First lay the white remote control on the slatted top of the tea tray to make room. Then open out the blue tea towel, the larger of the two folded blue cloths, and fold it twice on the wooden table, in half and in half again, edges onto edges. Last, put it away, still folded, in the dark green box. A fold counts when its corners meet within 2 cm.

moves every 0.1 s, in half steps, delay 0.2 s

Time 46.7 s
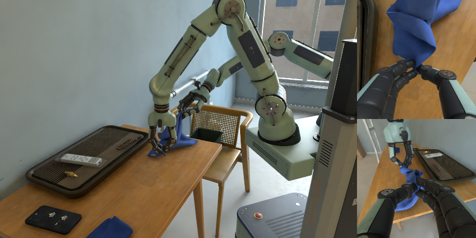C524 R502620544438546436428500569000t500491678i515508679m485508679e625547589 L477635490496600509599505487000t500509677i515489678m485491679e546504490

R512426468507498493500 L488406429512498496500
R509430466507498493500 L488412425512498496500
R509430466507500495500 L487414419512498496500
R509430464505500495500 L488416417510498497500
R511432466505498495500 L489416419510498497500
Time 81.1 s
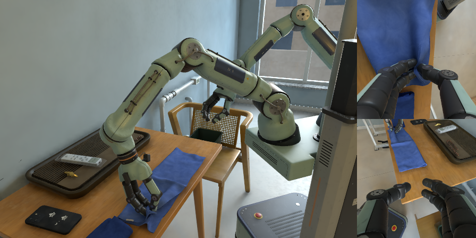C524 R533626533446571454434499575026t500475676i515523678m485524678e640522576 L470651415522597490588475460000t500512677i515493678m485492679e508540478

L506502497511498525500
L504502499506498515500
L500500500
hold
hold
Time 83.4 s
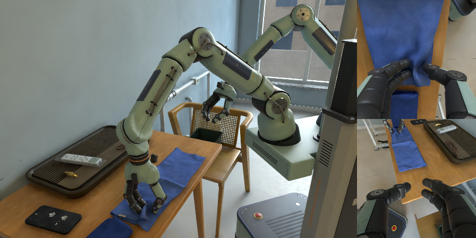C524 R533626533446571454434499575026t500475676i515523678m485524678e640522576 L468652417505600498591495460028t500526676i515475678m485476678e514534475

L497448478502494502500i500501500m500501500
L496450468503486506500
L495460464503484506500
L496468468503484506500
L498482482
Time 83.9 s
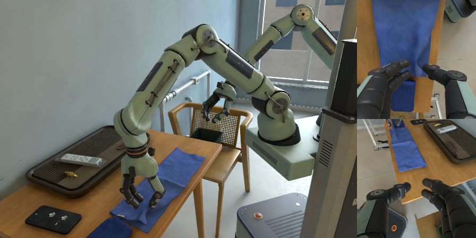C524 R533626533446571454434499575026t500475676i515523678m485524678e640522576 L467642412502600499594497465028t500526676i515475678m485476678e516531474

hold
hold
L495516495500510502500
L492534489500518502500
L492544489500520500500
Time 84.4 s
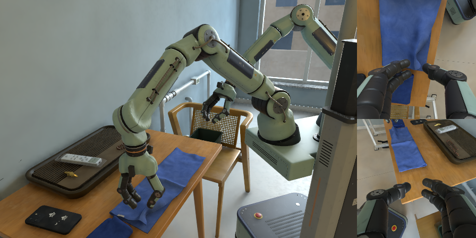C524 R533626533446571454434499575026t500475676i515523678m485524678e640522576 L467639409500600500595500470028t500526676i515476678m485476678e517531471

L493540493498516500500
L495536497
L498530498
L500520500
hold
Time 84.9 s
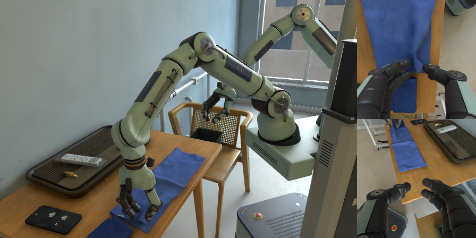C524 R533626533446571454434499575026t500475676i515523678m485524678e640522576 L465649406500600500591500458028t500526676i515476678m485476678e514537468

hold
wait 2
Lt500497500i500504500m500504500
Lt500495500i500506500m500506500
Lm500506500
Lt500495500i500506500m500506500
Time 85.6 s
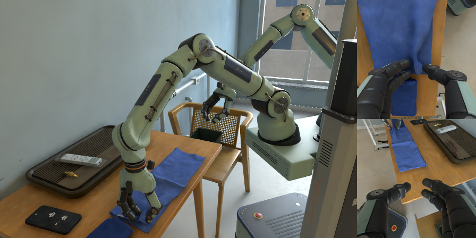C524 R533626533446571454434499575026t500475676i515523678m485524678e640522576 L465651406500600500591500458024t500524676i515477678m485478678e513538468

Lt500495500i500506500m500506500
Li500506500m500506500
Lt500495500i500506499m500506499
Lt500495500i500506499m500506499
Lt500495500i500506500m500506500
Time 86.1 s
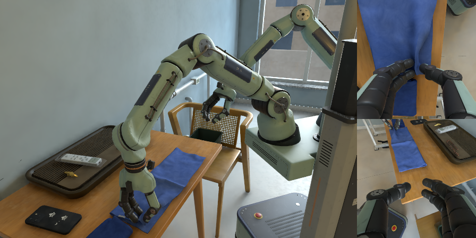C524 R533626533446571454434499575026t500475676i515523678m485524678e640522576 L465651406500600500591500458008t500517676i515486678m485487679e513538468

Lt500495500
Lt500495500i500505500m500505500
Lt500494500i500506500m500506500
Lt500497499i500502499m500503499
Lt500493497i500506497m500506497
